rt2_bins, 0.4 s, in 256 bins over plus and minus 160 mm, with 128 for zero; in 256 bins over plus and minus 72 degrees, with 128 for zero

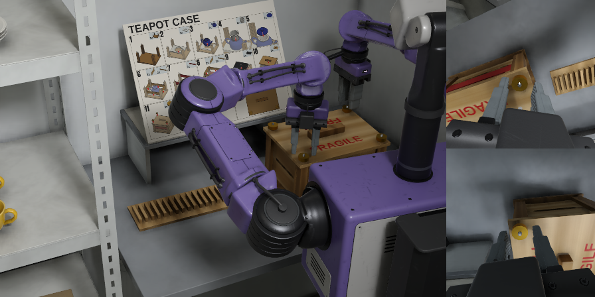R 661 -181 193, 0 0 -100, -97 -23 0, 36. L 471 23 196, 0 0 -100, 40 92 0, 36. Base. Camera -871 629 1133, 80 -24 -54, -28 -96 1

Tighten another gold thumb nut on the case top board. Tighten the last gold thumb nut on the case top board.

0 128 128 119 128 128 128 156 128 127 117 128 128 129 157 128 128 128
